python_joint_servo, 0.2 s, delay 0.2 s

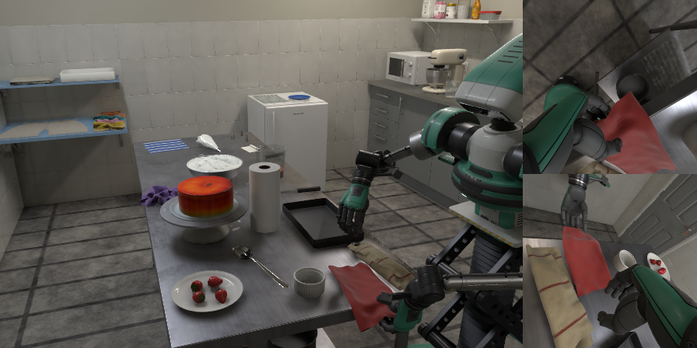R joints 45 46 -40 124 55 -78 17, 453 -98 947, 0 0 -100, 77 64 0, 32, tips 15 23 124, 21 70 126, 4 71 125, -12 71 122, -28 73 109. L joints 56 50 -59 81 97 -73 109, 531 166 852, 0 -94 -34, 0 -34 94, 35, tips 15 -22 124, 21 -73 125, 4 -72 125, -13 -72 122, -28 -74 109. Torso joints 259. Base. Camera 1152 1011 1594, -31 -89 -34, -94 33 -1
right.servo_j([0.782, 0.808, -0.698, 2.162, 0.953, -1.360, 0.289])
right.gripper.move(0.032)
right.move_thumb(0.015, 0.023, 0.124)
right.move_index(0.021, 0.070, 0.126)
right.move_middle(0.004, 0.071, 0.125)
right.move_ring(-0.012, 0.071, 0.122)
right.move_little(-0.028, 0.073, 0.109)
left.servo_j([0.982, 0.872, -1.022, 1.418, 1.693, -1.267, 1.902])
left.gripper.move(0.035)
left.move_thumb(0.015, -0.022, 0.124)
left.move_index(0.021, -0.073, 0.125)
left.move_middle(0.004, -0.072, 0.125)
left.move_ring(-0.013, -0.072, 0.122)
left.move_little(-0.028, -0.074, 0.109)
torso.move(0.259)
base.move(0.000, 0.000, 0.000)

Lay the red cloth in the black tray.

right.gripper.move(0.033)
right.move_index(0.021, 0.071, 0.126)
right.move_middle(0.004, 0.070, 0.126)
right.move_ring(-0.013, 0.070, 0.122)
right.move_little(-0.027, 0.073, 0.109)
left.servo_j([0.975, 0.886, -1.018, 1.428, 1.698, -1.268, 1.898])
left.gripper.move(0.023)
left.move_thumb(0.015, -0.028, 0.124)
left.move_index(0.021, -0.067, 0.125)
left.move_middle(0.004, -0.064, 0.125)
left.move_ring(-0.013, -0.064, 0.122)
left.move_little(-0.028, -0.067, 0.109)
